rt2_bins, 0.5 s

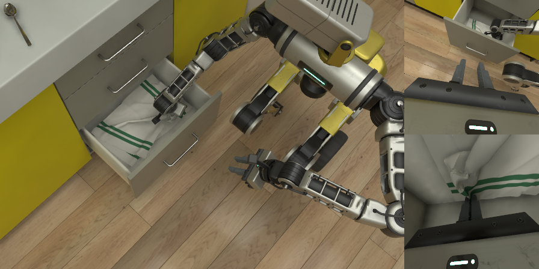R 231 -412 184, -51 -11 -85, 21 -98 0, 2. L 398 -12 560, 14 -70 -70, -98 -20 0, 28. Camera 829 137 1765, -33 -22 -92, -68 73 6

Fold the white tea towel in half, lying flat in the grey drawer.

0 129 115 119 128 127 128 247 128 128 128 128 128 128 191
